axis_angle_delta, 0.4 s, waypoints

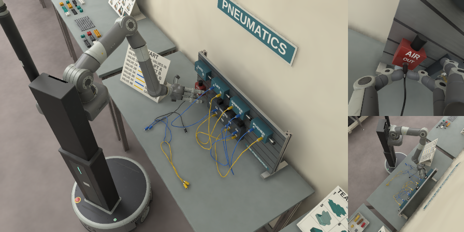R 549 -416 108, 64 -64 -42, -49 -76 43, 6, tips 0 -17 159, 30 94 176, 0 11 161, -30 94 176. Base. Camera -719 -960 1515, 57 31 -76, 46 -89 -2

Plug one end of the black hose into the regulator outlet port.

position: 0.6 -0.3 0.1; rotation: -0.47 -0.79 0.39 10.7; gripper: 0.0; thumb: 0.0 2.2 -1.5; index: 0.0 0.1 0.0; middle: 0.0 -3.3 -2.7; ring: 0.0 0.0 0.0
base: 0.0 0.0 0.0
